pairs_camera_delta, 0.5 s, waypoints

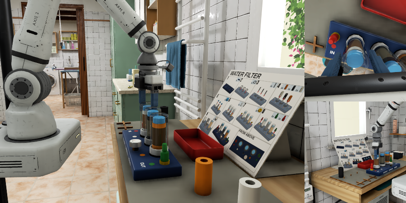R -14 27 813, 0 98 18, 57 15 -81, 60. Base. Camera 309, 0 -98 -18

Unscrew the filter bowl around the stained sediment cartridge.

position x=+0 y=+0 z=+0 rotation rx=+0.1 ry=+2.5 rz=+0.4 grip=-18 | base forward=+0 left=+0 turn_left=+0.0
